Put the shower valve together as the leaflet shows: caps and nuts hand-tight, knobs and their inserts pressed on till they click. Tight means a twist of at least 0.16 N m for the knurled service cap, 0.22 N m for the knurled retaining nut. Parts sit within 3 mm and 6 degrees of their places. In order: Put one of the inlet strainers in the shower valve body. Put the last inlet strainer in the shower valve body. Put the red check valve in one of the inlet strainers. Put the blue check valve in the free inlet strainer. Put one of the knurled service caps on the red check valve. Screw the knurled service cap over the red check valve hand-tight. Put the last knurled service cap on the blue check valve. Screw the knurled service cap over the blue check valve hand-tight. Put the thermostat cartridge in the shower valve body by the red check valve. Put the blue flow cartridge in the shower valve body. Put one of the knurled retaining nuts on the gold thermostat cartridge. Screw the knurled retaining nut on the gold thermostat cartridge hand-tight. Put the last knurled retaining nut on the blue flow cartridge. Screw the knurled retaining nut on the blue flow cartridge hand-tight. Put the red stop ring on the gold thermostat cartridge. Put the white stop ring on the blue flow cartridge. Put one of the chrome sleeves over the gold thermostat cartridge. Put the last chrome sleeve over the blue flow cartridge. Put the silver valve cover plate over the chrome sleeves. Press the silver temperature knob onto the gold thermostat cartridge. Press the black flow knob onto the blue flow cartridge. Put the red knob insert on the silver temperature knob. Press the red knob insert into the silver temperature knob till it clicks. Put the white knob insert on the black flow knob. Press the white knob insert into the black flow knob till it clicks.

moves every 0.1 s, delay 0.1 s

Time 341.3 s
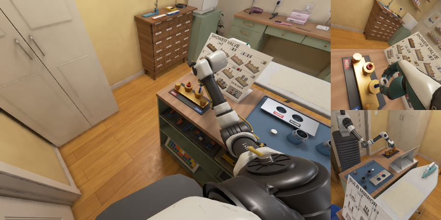C550 R553623403500600500510500599020t516530624i524565626m506565625r490543556l478541551e566608307 E475550

R500503498
R499501499
R499500499
hold
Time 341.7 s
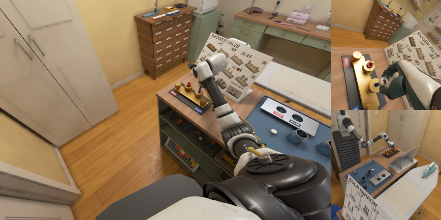C550 R553625403500600500510500599020t516530624i524565626m506565625r490543556l478541551e566608307 E475550

hold
hold
R500502498501500502500
R501507499502500504500
R501510499502500504500t501516495i499491497
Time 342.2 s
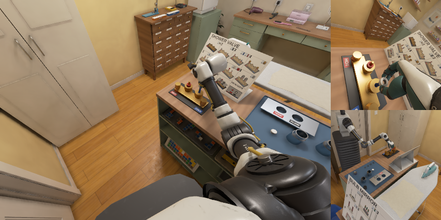C550 R553626403499600500510500599020t516530624i524565626m506565625r490543556l478541551e568608305 E475550

R501511499
R500514499
R499518499
R499518498
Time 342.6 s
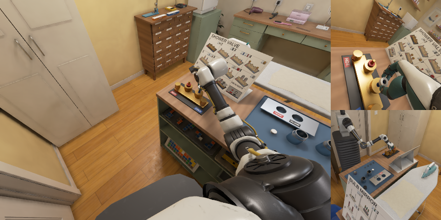C550 R553632404496600502510499599020t515530624i524564625m506565625r490543556l478541551e568610303 E475550

R499515499
R499508499
hold
hold
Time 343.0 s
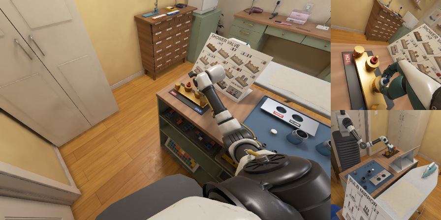C550 R553638404496600502510499599020t515530624i524564625m506565625r490543556l478541551e567611302 E475550

hold
Rt501508498i499496499m500496499
Rt501500500i500499500m500499500
Rt500498500i500502500m500502500
R499497499t500496500i500504500m500504500
R499489498500500499500t500491500i500510500m500510500r500499502l500499501
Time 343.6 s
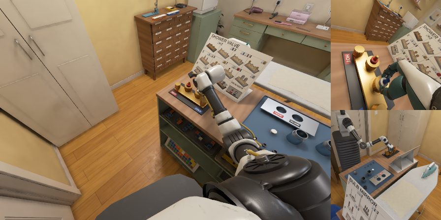C550 R553638404496600502510499599025t515527624i524566625m506567625r490543556l478541551e567611302 E475550

R499479498m500509500r500498506l501497503
R500469499499500498500i500505500m500505500r500499504l501498505
R500465499499500498500t500498500r500497504
R499469499499500498500r500499505l500500502
